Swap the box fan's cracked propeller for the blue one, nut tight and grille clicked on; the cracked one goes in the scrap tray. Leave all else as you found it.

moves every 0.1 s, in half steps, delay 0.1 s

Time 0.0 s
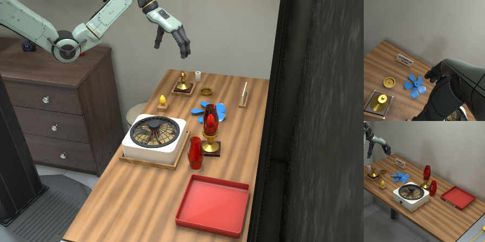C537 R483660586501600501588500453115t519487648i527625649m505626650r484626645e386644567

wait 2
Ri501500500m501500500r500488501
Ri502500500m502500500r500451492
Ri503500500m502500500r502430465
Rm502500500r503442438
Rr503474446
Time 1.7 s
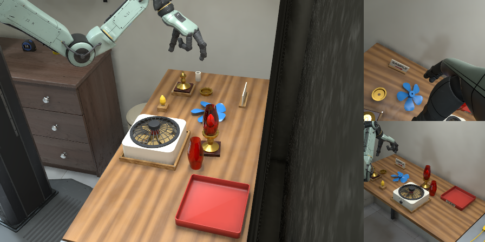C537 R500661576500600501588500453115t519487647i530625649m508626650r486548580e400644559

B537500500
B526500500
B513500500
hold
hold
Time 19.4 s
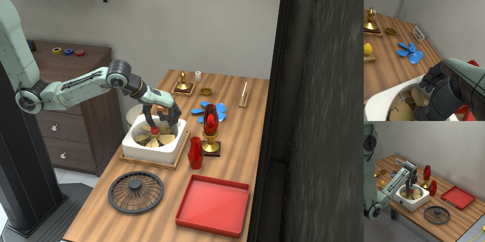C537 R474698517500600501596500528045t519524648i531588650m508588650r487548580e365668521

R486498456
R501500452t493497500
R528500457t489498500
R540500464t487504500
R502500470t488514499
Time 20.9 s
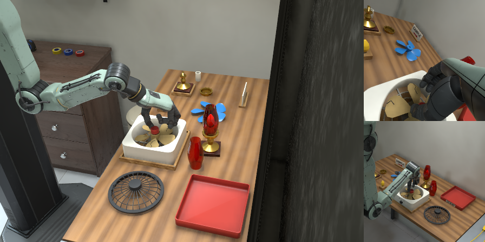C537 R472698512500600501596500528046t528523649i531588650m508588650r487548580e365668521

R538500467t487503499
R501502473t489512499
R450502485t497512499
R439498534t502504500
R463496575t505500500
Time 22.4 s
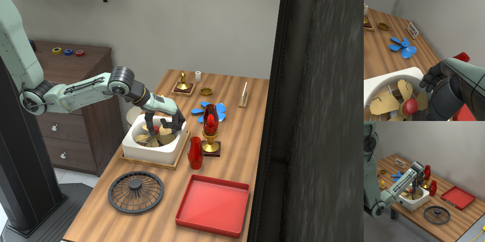C537 R476698506500600501596500528050t516519649i531588650m508588650r487548580e370667519

R441498533t503503500
R465496574t504499500
R518500564t504498500
R557504532
R536502494t501499500
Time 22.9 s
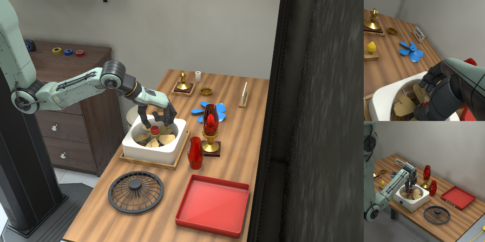C537 R471698516501600500596499528045t519525648i531588650m508588650r487548580e362668522

R495500468
R486498456
R504500453t493498500
R530500457t489498500
R540500466t487505499
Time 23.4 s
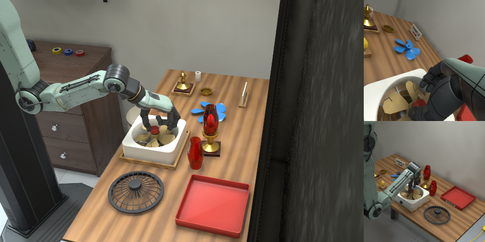C537 R472698509500600501596500527054t527515649i531588650m508588650r487548580e366668520

R501500473t490514499
R452500478t497514499
R451498489t503504500
R478498496t505500500
Rt504498500
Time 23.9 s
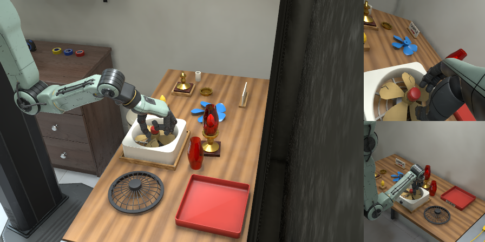C537 R469698504501600501596499528043t516526648i531588650m508588650r487548580e365668520

Rt502498500
hold
hold
R498496501
R500498500
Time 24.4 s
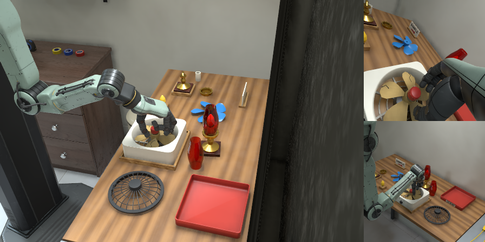C537 R469698504500600501596499528045t519524648i531588650m508588650r487548580e364668520

hold
hold
hold
R488498545
R485498587
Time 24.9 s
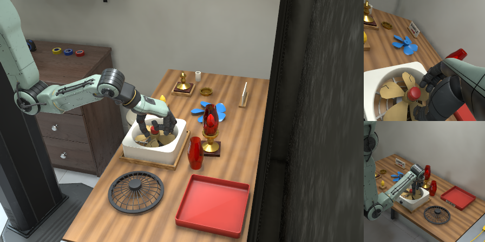C537 R468698505500600501596499528045t519524648i531588650m508588650r487548580e364668520

R518500574
R553500535
R534500495
R497500466
R490498455
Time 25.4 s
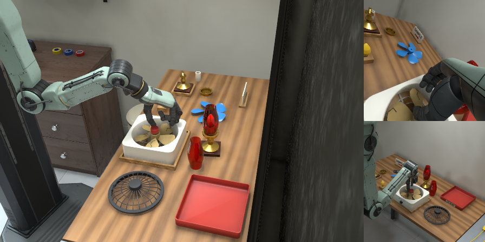C537 R473698516500600501596500528044t522525648i531588650m508588650r487548580e366668521

R504498453
R528498459t489499500
R540500464
R502502468t487515499
R454502484t494518499
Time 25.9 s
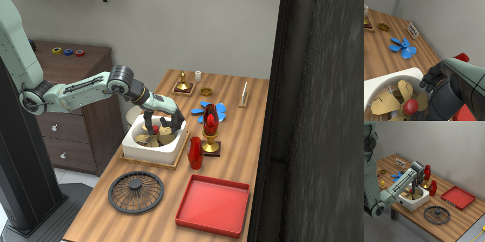C537 R476697506500600501596500528053t517516649i531588650m508588650r487548580e370667519

R441500535t500506500
R466498578t504500500
R519500567t505497500
R559504532
R538502494
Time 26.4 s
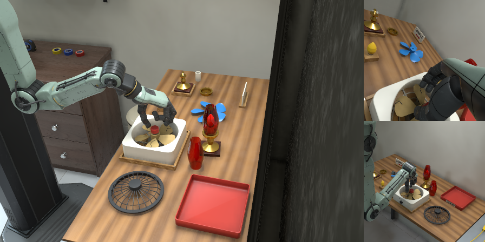C537 R471697517501600500596499528045t519525648i531588650m508588650r487548580e362668522

R493498469
R484496457
R502496454t494497501
R530498457t490498500
R540500464t488504499
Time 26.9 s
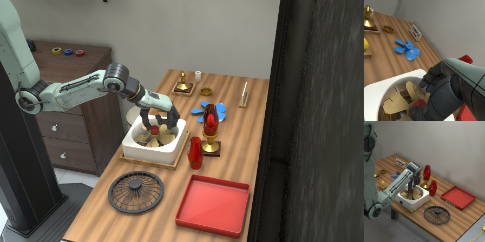C537 R472697510500600501596500527054t527515649i531588650m508588650r487548580e366668520

R499500473t492513499
R447500488t499510499
R439498536t502503500
R466498578t504500500
R521500567
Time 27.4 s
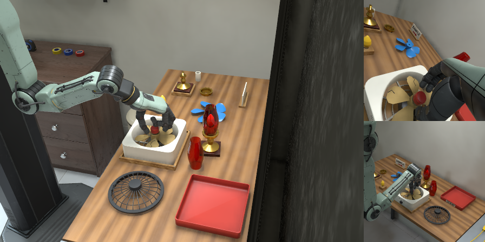C537 R467697511501600501596499528044t516525648i531588650m508588650r487548580e362668521

R560502531
R538500494
R495498468
R486496458
R502498454t495498500
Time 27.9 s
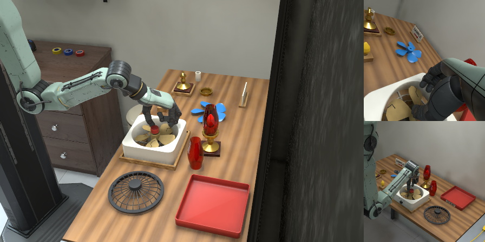C537 R472697514500600501596500528045t525524648i531588650m508588650r487548580e365668521

R530502459t492501500
R541504468t492507500
R499502475t497513499
R450500485t501510499
R443498512t502502500
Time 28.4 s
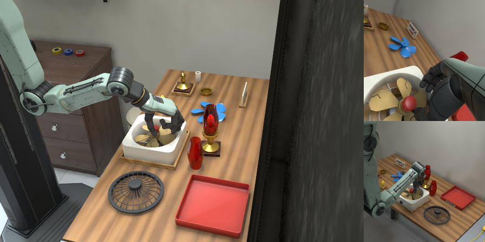C537 R473698505500600501596500528045t516524648i531588650m508588650r487548580e369667519

R465498532t503499500
R490502525
Rt501498500
hold
hold
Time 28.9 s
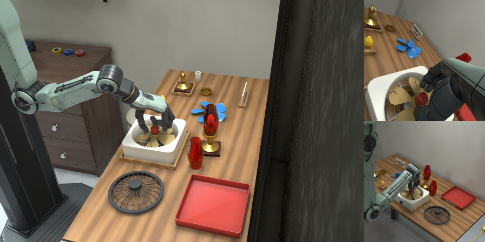C537 R467698509500600501596500528045t519524648i531588650m508588650r487548580e361668522

R493498498501500496500t500501500i500499500m500498500
R493498498502500491500t500505500i500495500m500495500
R496500499502500493500t500508500i500492500m500492500
Rt500510500i500490500m500490500
Rt500510500i500490500m500489500
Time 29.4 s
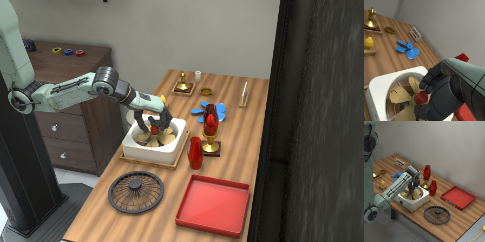C537 R466697509505600502596495528033t519530648i531582650m508582650r487548580e358668522

Rt500509500i499495500m500495500
Rt500499500m500501499
R498500501500494500500t501504498i499498499m500496498r500500499
R499500498500470500500t501511496i499494498m500492497r500500496
R501498498500446500500
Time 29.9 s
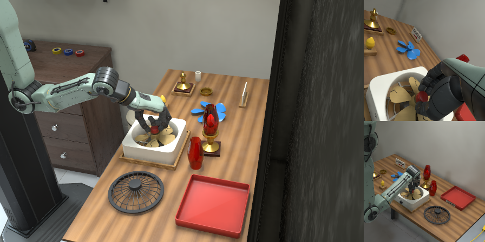C537 R466697509505600502594495533023t519535648i531577650m508578650r487548579e359668522

R501496498500436500500t501511497i499494498m499491497r500500496
R501494498500438500500t501513497i499493498r500500497
R499492498501462502500t501515496i499493498m499491497r500500497
R500488500501488502500t501516495i499493498m500491497r500501497
R500482500t501513496i499494498m500493497r500501497
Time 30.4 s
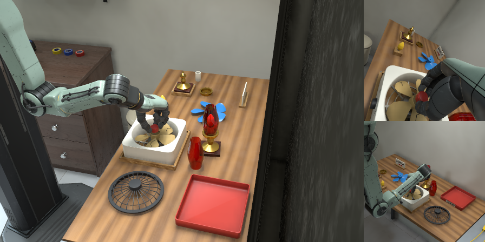C537 R466696509503600504569495572021t520536648i530575649m507576650r487549573e372667516

R500474500t500510497i500495499m500494498r500501497
R500470500r500501497
R500472500r500501497
R500482500i499496499r500501498
hold
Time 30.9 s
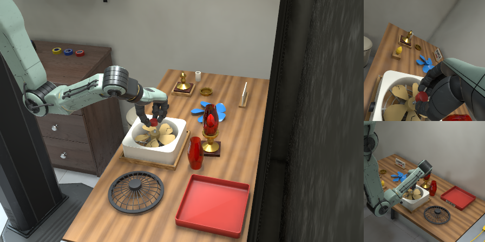C537 R466689509503600504569495572021t520536648i531575650m508576650r487551568e374666515

hold
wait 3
R502500499
hold
R502500499
hold
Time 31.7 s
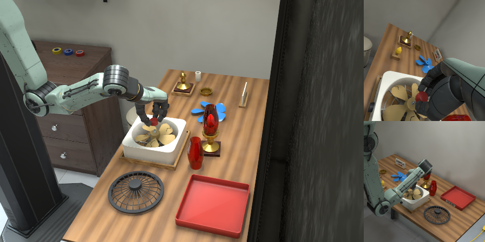C537 R466689509503600504569495572021t520536648i531575650m508576650r486551568e375666515

hold
R507500517500506500500
R514500536500512500500t499511498r500501499
R523500554500524500500
R529502567500536500500
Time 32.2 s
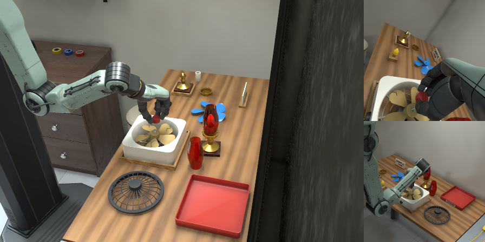C537 R469689514503600504574495567021t519535648i531575650m508576650r486552567e374666516

R531506576499544498500t500513496i499495498m500493497
R534510580501550498500t500516495i499493498m500492497
R533516574501552498500m500491497
R531522566499552498500
R527530561499550498500
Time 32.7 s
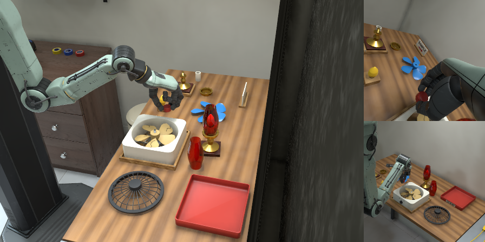C537 R478692534504600502596496527020t519536648i531575649m508577650r486552567e368668523

R524540558499548498500
R523550552499548498500
R518566543499548498500
R513574532501542498500
R507564517501530498500
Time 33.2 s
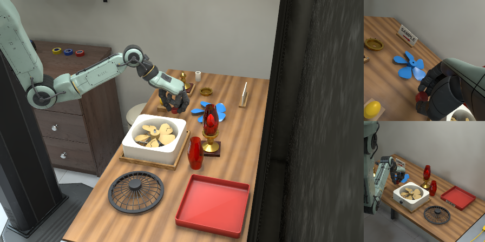C537 R484706548504600500598496481020t518536648i531575649m508577650r486552567e370667527

R501546504499518498500
R498530501
R498518501500502500500t501513496i499495498m500492496
R500510500t500510497i499496499m500493497
R502508499
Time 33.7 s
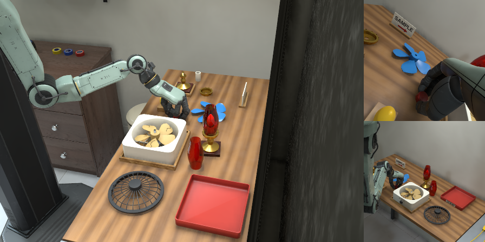C537 R485716549505600499595495470021t519536648i531575649m508577650r486552567e370667529

Rm500494498
Rt501512497m500493498
Rt501514496i499495498m500492497
Rt501516496i499494498
Rt501512497i499495499m500493498
R499502498t500504499i500498500m500498499
R499500498t500499500i500501500m500501500
hold
Rt500499500i500501500m500501500
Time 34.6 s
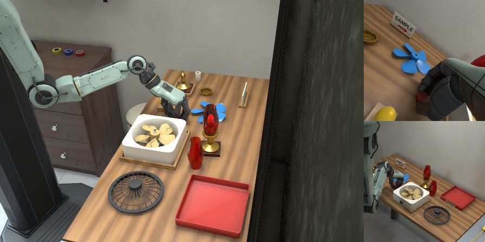C537 R485716549505600499595495470023t518535648i531576650m508578650r486552567e370667529

Rt500499500i500501500m500501500
R500498500t500497500i500503500m500503500
R500492500t500492500i500509500m500508500r500498504
R500480500t501489500i500511500m500510499r500497507
R499460498t501488501i500512501m500511500r500497509
R498442492500498500500t501489500i500511500m500510500r500499507
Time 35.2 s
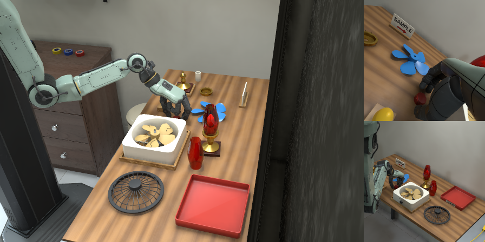C537 R485713549505600499595495470043t519525648i531587650m508588650r487549572e370667529

R486428473500496500500t500489500i500511500m500510500r500500505
R475424449500496500500t500494500r500500503
R466440429500496500500r500500502
R460460414501494502500t500499500
R455480405499494502500
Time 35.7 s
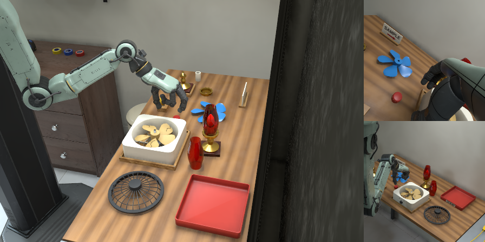C537 R479695536506600500596494473067t519513648i531599650m508599650r487548579e367668526

R454492403498496501500
R459500412500496500500
R465504427
R475512447
R485518467498500501500
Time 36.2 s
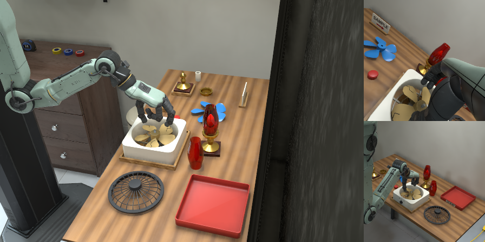C537 R468694512506600501597494477067t519513648i531599650m508599650r487549579e355668524

R494512485
R497504497498500501500
hold
R500500500
R500502500t500503500i500498500m500499500
R502512499500502500500t500506500i500495500m500495500
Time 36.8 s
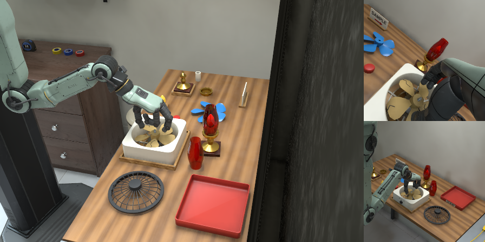C537 R466696509506600500597494478067t519513648i531599650m508599650r487549579e352668524

R502522499500506500500t500509500i500491500m500492500
R500526500t500511500i500490500m500490500
R500524500500502500500t500510500i500489500m500489500
R500518500500502500500t500509500i500489500m500489500
R500512500t500509500i500489500m500489500
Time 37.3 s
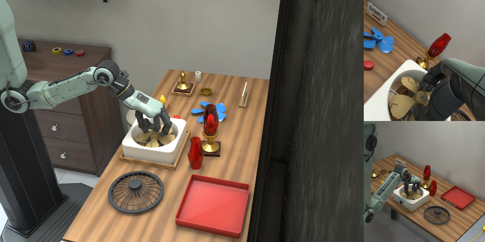C537 R466701509505600499597495475043t519525648i531587650m508588650r487549579e351668524

Rt500509500i500489500m500489500
R500504500t500509500i500495500m500501500
Rt500502499i499498499m500498499
Rt501511496i498495497m500494497r500500497
Rt502519494i498490497m499488496r500500496
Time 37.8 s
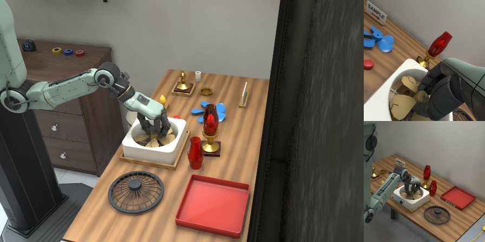C537 R467703509506600499596494474027t519533649i531578651m508581650r487549579e350668524

Rt502521494i498489497
Rt502521494i499488497m499488496r500500497
R498498501t502521494r500500497
R498494501r500500497
R498488501r500501497
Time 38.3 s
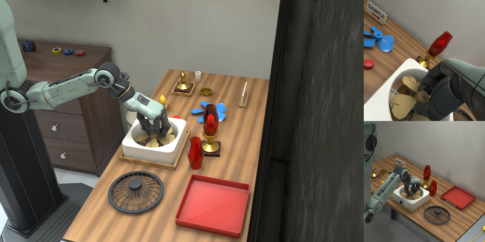C537 R467703509506600499596495474024t520534648i531576650m507579649r487549574e350668524

R498478501r500501497
R498466501
R498458501r500501497
R500456500t501517495m500488496
R500458500t500512496i498494498m500490497r500501498
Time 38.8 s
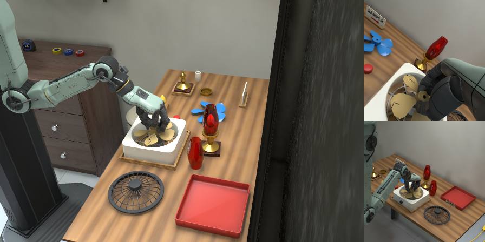C537 R466696509506600499596494474020t520537648i531574649m507578649r487550570e352668524

R500474500r500501499
R500492500t500513496m500491497
hold
hold
R503480495
